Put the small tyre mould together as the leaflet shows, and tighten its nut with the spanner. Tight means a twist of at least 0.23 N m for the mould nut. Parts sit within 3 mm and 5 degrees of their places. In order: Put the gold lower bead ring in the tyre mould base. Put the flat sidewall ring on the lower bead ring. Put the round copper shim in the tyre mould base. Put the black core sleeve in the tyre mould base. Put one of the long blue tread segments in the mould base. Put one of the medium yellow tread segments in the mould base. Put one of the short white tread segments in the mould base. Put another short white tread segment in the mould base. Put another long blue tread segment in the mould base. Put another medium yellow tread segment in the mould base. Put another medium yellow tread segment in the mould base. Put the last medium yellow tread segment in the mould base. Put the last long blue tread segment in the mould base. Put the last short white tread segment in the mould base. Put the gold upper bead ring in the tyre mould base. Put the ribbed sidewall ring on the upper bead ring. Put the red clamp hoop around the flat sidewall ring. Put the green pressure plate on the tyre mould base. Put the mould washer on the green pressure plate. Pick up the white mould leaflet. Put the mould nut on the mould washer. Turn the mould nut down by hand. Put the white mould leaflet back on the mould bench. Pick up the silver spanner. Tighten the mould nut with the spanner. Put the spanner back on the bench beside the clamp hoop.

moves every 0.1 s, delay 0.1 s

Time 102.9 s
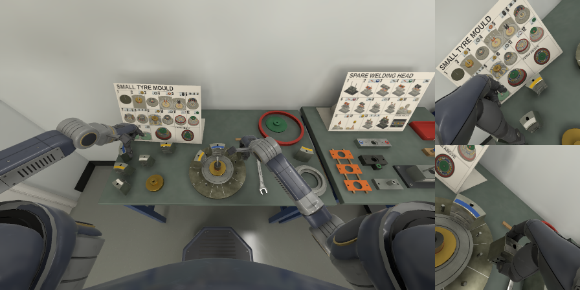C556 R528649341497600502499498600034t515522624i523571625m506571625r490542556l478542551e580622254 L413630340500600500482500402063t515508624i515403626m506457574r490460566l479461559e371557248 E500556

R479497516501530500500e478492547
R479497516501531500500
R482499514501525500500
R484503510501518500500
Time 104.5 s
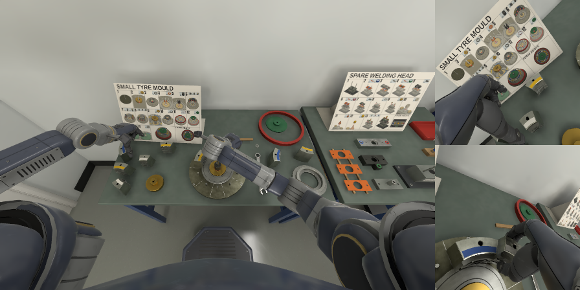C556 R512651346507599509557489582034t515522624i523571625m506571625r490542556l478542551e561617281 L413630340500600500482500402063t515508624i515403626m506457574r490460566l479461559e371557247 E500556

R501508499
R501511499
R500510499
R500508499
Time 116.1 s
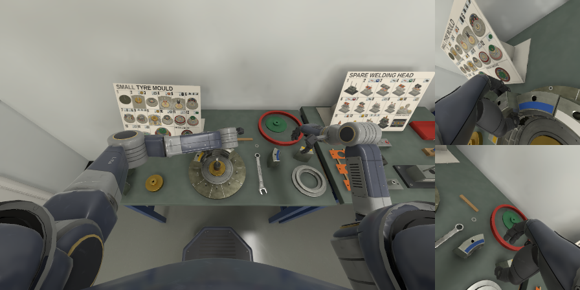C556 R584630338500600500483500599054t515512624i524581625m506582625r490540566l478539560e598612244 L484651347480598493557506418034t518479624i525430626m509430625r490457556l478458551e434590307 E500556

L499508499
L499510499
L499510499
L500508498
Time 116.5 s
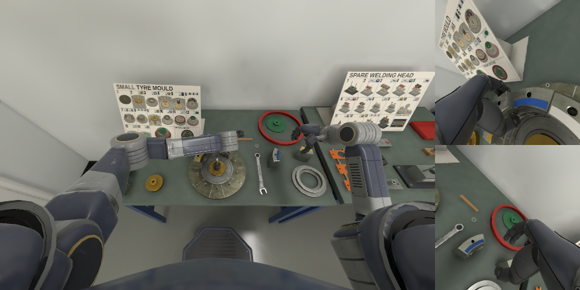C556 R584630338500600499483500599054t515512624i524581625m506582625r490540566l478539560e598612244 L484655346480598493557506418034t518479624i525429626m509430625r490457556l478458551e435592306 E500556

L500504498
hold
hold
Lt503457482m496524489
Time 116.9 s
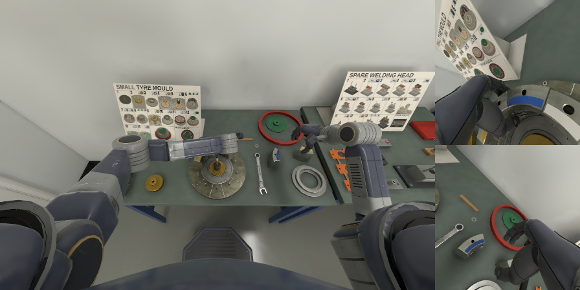C556 R584630338500600500483500599054t515512624i524581625m506582625r490540566l478539560e598612244 L484658346480598493557506418034t518479624i525429626m509430625r490457556l478458551e436593305 E500556

R498500499500498500500t500496500i500504500m500504500 L500499499t502466488i497519494m497518492
R494505500500489500500t500490500i500510500m500510500 Lt501488498i499507499m500506498
R490510501500479500500 L499499498500500500500t501501500i501500500m503499500
R487512501501474500500m500505500 Lt501502500i501498500m502498500
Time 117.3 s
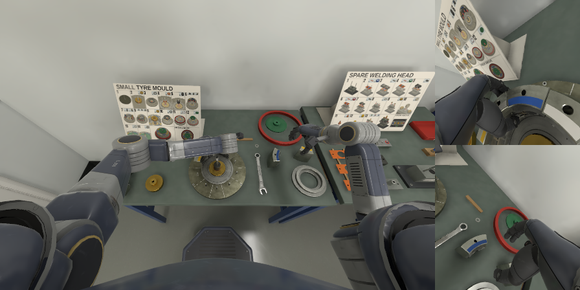C556 R583631339500600499472501596067t515506624i524588626m506589625r490540566l478539560e598612244 L484658346480598493557506418036t517479624i524428626m507429626r490457556l478458551e436593305 E500556

R486513501501472500500 Lt500503500i500497500m501498500
R487512502500471500500e510489514 Lt500504500i500497500m501497500
R488511502500470500500e511487518 L499497499t499509500i499491499m500490499r500502503l500502504
R489511501500470500500e508489520 L499486499t498506500i499493499m498492499r500501503l500501503e498492505
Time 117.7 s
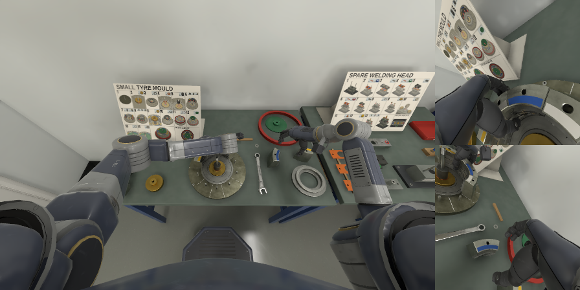C556 R577637340500600499433501575073t515503624i524591625m506591625r490540566l478539560e601609248 L484658346480598493557506418044t518484624i525424626m509425626r490457556l478458551e436593305 E500556

R490510501500471500500e506489522 L497475499m498495500r500502506l501502506e495487507
R491509500500471500500e504488524 L492470498500501500500t498500500r500500504l501501504
R490510500500473500500e502490524 L484471498500504499500m499500500r500500504l500500503
R488514501501483500500e497497517 L469476497501509497500i500501500r500500502l500500502
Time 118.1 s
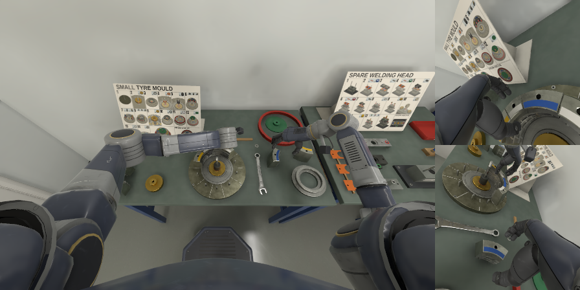C556 R573642341500600499407500538073t515503624i524591625m506591625r490540566l478539560e604604258 L482647346481598494556506417055t516488624i524418625m507418625r490459562l479461557e433588307 E500556

R487518501501493500500e494503508 L455480494501515496500r500500502
R491512500 L446483493501518495500
L443486492500518495500r500501501l501500501e428482460
L443486492500518496500r500501501e431477450
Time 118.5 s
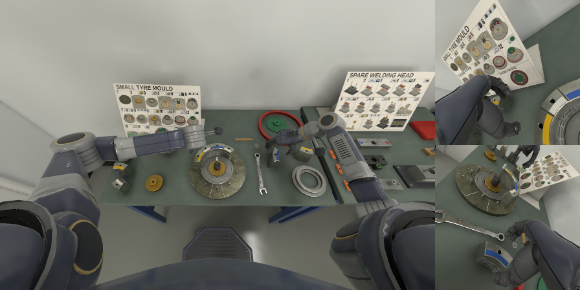C556 R569648341500600500404500527073t515503624i524591625m506591625r490540566l478539560e603604262 L462639344486599499535504407055t515488624i524419625m506418625r490459565l478461559e407583299 E500556

L443486493500518496500r500501501e439475441
L443486493499518495500e448471434
L442486493499518495500e459467432
L443487493498518495500e471460439
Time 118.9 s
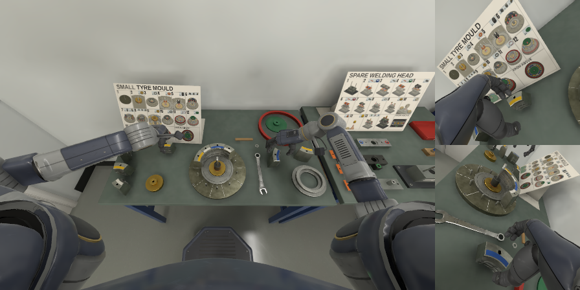C556 R569648342500600500404500527073t515503624i524591625m506591625r490540566l478539560e603604262 L437633341493600501508502400055t515488624i524419625m506418625r490460566l479461559e380572274 E500556

L446488494498517495500
L456493496499513496500
L469499498500509497500
L484501499500505499500
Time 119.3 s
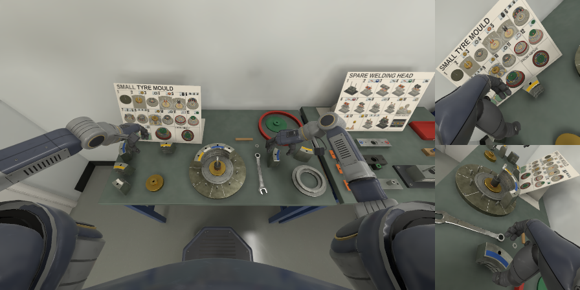C556 R569648342500600500404500527073t515503624i524591625m506591625r490540566l478539560e603604262 L416629339499600500485500401055t515488624i524419625m506418625r490460566l479461559e371555252 E500556

L496500499500502500500
hold
hold
hold
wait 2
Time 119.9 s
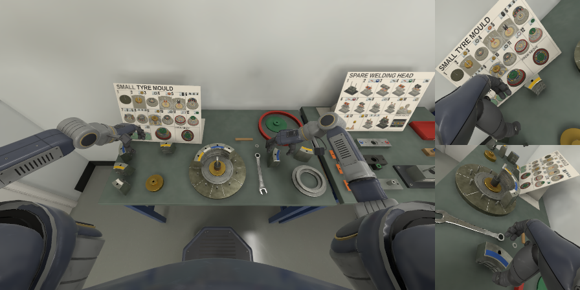C556 R569648342500600500404500528073t515503624i524591625m506591625r490540566l478539560e603604262 L414630339500600500482500402055t515488624i524419625m506418625r490460566l479461559e371553249 E500556

L501500499
hold
L501499499
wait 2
R500510498500501500500t500510500i500492500m500491500
R500521497500502500500t500514500i500488500m500488500
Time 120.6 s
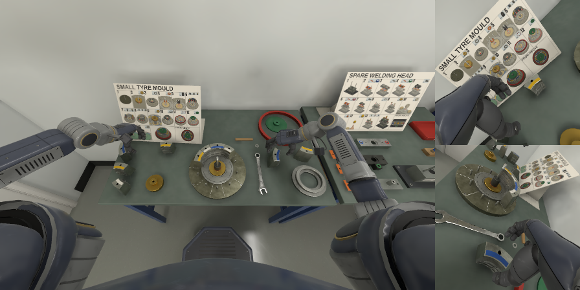C556 R569649342500600500404500528073t515503624i524591625m506591625r490540566l478539560e603604262 L414630339500600500482500402055t515488624i524419625m506418625r490460566l479461559e371554249 E500556

R500525498t500513500i500488500m500488500
R501523499t500511500i500488500m500488500
R500518499500500500500t500509500i500488500m500488500
R500513499t500509500i500488500m500488500
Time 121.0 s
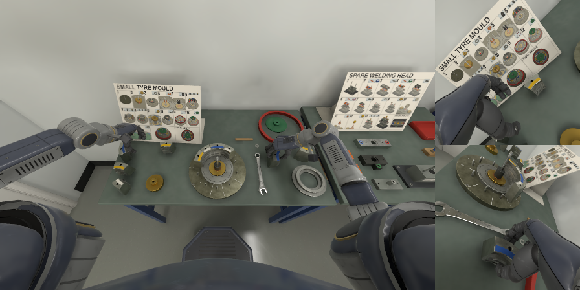C556 R570659341500600500404500529040t515519624i524574626m506574625r490540566l478539560e600607261 L414630339500600500482500402055t515488624i524419625m506418625r490460566l479461559e371554249 E500556

R501507499t501505499i499497499m500498499
Rt502524494i498490497m499491496r500500498l501500498
Rt504540485i497482494m499483493r500500497
Rt505543482i498478493m499480492r500500497l501500497
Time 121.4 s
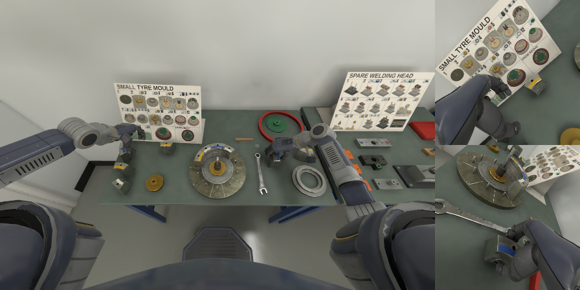C556 R569662341500600500404500529037t515520624i523572625m506572625r490540565l479539559e599608261 L414630339500600500482500402055t515488624i524419625m506418625r490460566l479461559e371554249 E500556

Rt505543481i498475492m499477491r500500497
Rt505542482r500500497l501500498
Rr500500497l501500498
Rr500500497l500500498
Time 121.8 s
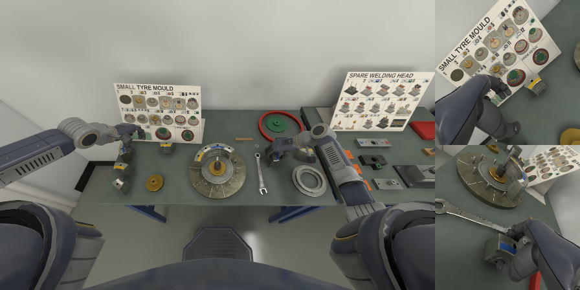C556 R569662341500600500404500529034t515523624i524572625m505572625r490540560l479539555e599608261 L414630339500600500482500402055t515488624i524419625m506418625r490460566l479461559e371554249 E500556

hold
Rr500501497l500500498
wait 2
Rr500501499l500501499
hold
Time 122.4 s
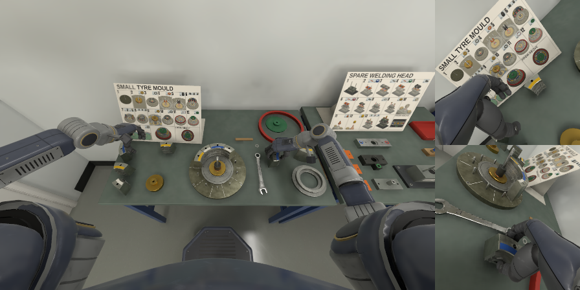C556 R569662341499600500404500529034t515523624i524572625m505572625r490541557l479540552e599608261 L414630339500600500482500402055t515488624i524419625m506418625r490460566l479461559e371554249 E500556

hold
R501496499r499501499l500501499
R501490499
R501478499
R501468499e510490502
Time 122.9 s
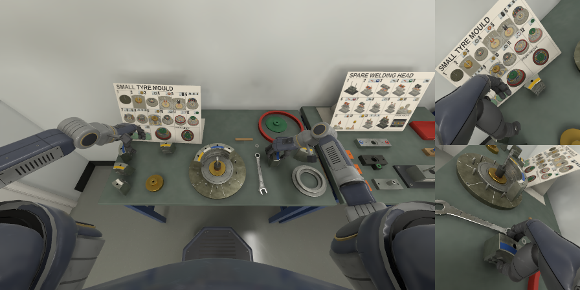C556 R569658341500600500404500529034t515523624i524572625m505572625r490542556l478541551e600607260 L414630339500600500482500402055t515488624i524419625m506418625r490460566l479461559e371553249 E500556

R500463499e511488504
R499464499e509489505
R500465499e508489505 Le500497503
R499466499e508488506
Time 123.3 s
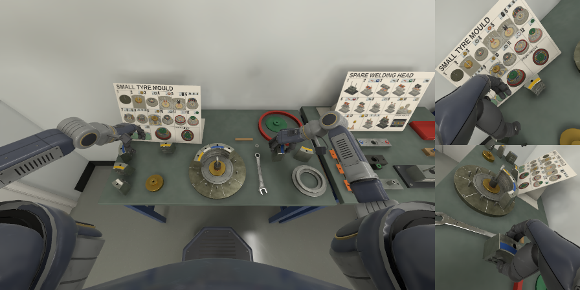C556 R570644341500600500404500529034t515523624i524572625m505572625r490542556l478541551e603604262 L414629339500600500482500402055t515488624i524419625m506418625r490460566l479461559e371553249 E500556

R498466499e508488506
R495466498e507489507 L500500499
R490468496e505490507
R483471495500499500500e503491508
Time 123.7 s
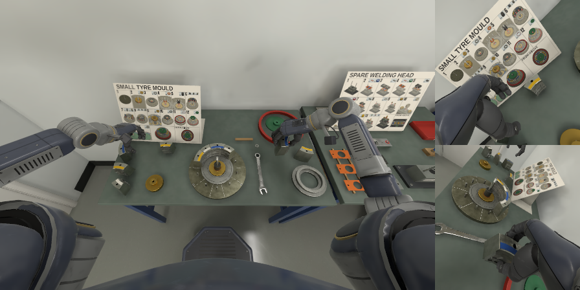C556 R568630341500600500404500529034t515523624i524572625m505572625r490542556l478541551e607599264 L414629339500600500482500402055t515488624i524419625m506418625r490460566l479461559e371553249 E500556

R469475492500494501500t504542482r500501500e499493513
R457481489500490501500e495496517
R449489488500489500500e491499519
R444495487500489500500e488501521
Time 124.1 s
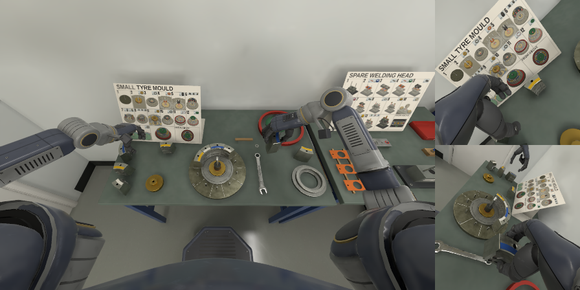C556 R550621337500600500401500517034t515523624i524572625m505572625r490543556l478541551e605597271 L414630339500600500482500402055t515488624i524419625m506418625r490460566l479461559e371553249 E500556

R443498486500489501500e486502522
R444498485500490501500e483501523
R444498485500490501500e480499526
R444498486500489501500e478498528
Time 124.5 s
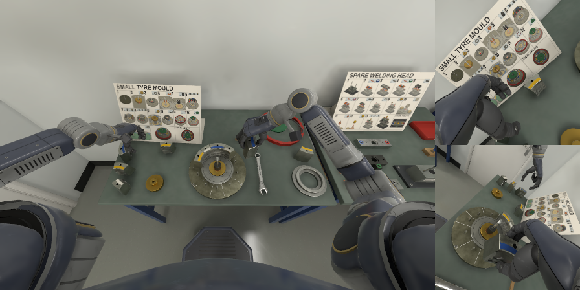C556 R527621331500600499400500503034t515523624i524572625m505572625r490543556l478541551e600597278 L414630339500600500482500402055t515488624i524419625m506418625r490460566l479461559e371553249 E500556

R444498486500489501500e475496529
R444498487500490501500e471495529
R444498486500490501500e468494529
R444499486500490501500e465494528
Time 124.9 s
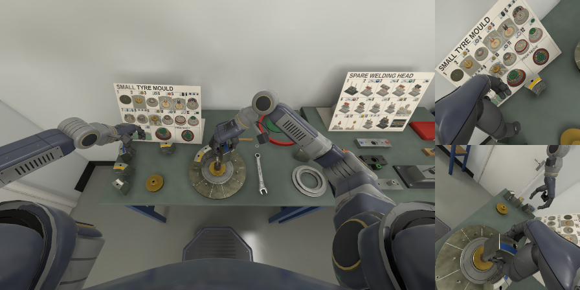C556 R502621326499600499401499486034t515523624i524572625m505572625r490543556l478541551e589596291 L414630339500600500482500402055t515488624i524419625m506418625r490460566l479461559e371553249 E500556

R447505486500489501500e462495524
R451512487500489501500e462498518
R463522490501492501500e470504508
R477532494501496501500e481511498
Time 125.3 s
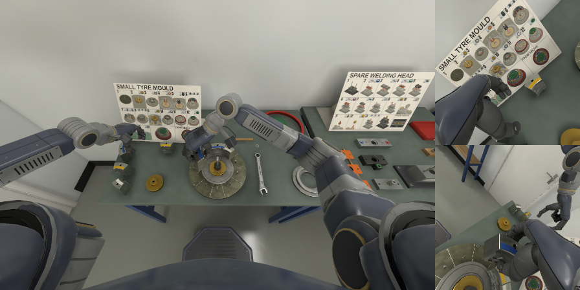C556 R478625320499600498405499470034t515523624i524572625m505572625r490543556l478541551e573593301 L414629339500600500482500402055t515488624i524419625m506418625r490460566l479461559e372553249 E500556

R489538497e490515492
R497539498e496516490
R501537499e498514489
R502531499e498511491
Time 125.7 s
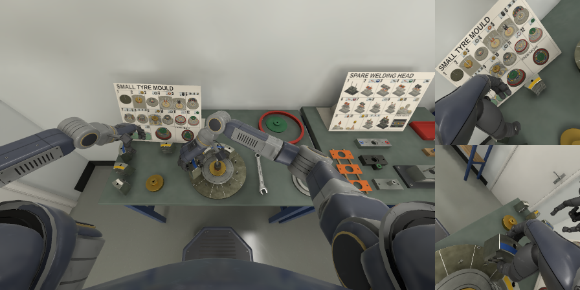C556 R473643319499600498405498468034t515523624i524572625m505572625r490543556l478541551e567599299 L414629339500600500482500402055t515488624i524419625m506418625r490460566l479461559e371553249 E500556

R502517499e499506495
hold
R501498499
hold
hold
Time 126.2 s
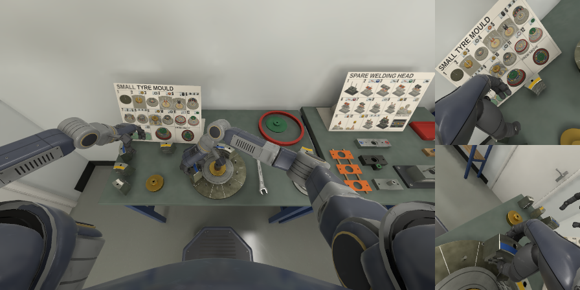C556 R473650320499600499405498468034t515523624i524572625m505572625r490543556l478541551e566603296 L414630339500600500482500402055t515488624i524419625m506418625r490460566l479461559e371553249 E500556

hold
hold
R502497498
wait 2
R501498499
hold
R503498500500501502500
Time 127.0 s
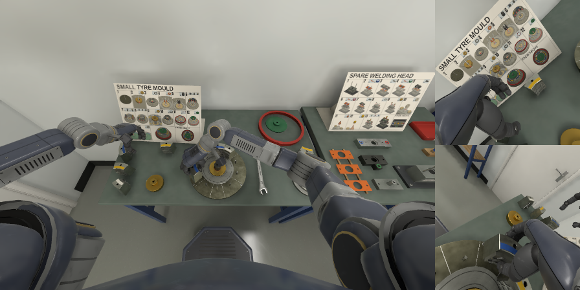C556 R474650319499600499405498468034t515523624i524572625m505572625r490543556l478541551e567603296 L414630339500600500482500402055t515488624i524419625m506418625r490460566l479461559e371553249 E500556

R507499502499502506500
R510500503499501507500
R510500502
R507501501500500501500
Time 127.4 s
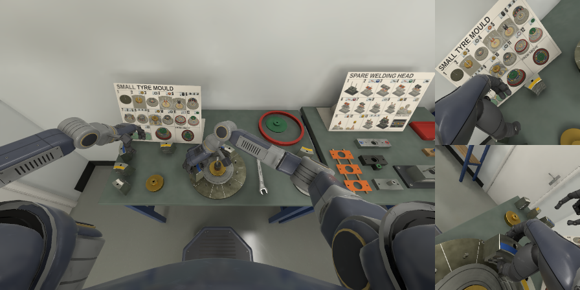C556 R476651321491600498405491470034t515523624i524572625m505572625r490543556l478541551e569605293 L414630339500600500482500402055t515488624i524419625m506418625r490460566l479461559e371553249 E500556

R503503500
R501506499i496474492m501477491
R500509498
R501510498
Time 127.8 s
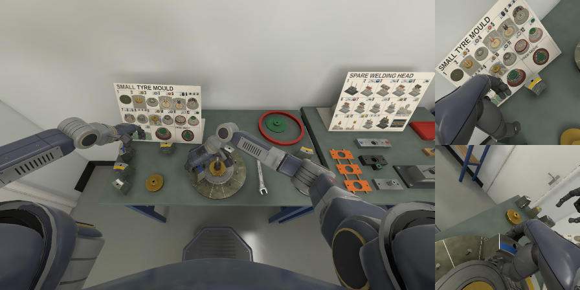C556 R477654321491600498405491470034t514523624i523571626m508572625r490543556l478541551e570607291 L414630339500600500482500402055t515488624i524419625m506418625r490460566l479461559e372553249 E500556

R502508499
R502505499
hold
hold
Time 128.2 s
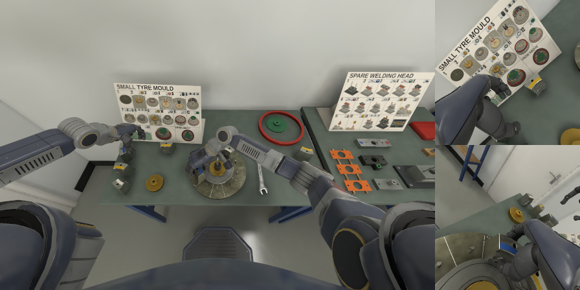C556 R477657321491600498405491470034t514523624i522571626m508572625r490543556l478541551e569608290 L414630339500600500482500402055t515488624i524419625m506418625r490460566l479461559e372553249 E500556

hold
R501500499t502523494i499487497m499488496 L489506493500499500500t500508500i500491500m500492500
Rt500499500i500499500m500499500 L476514486t500510500i500490500m500490500
Rt500499500i500501500m500501500 L467519482501499500500t500508500
Rt500498500i500503500m500502500 L462522480500498500500e500506477
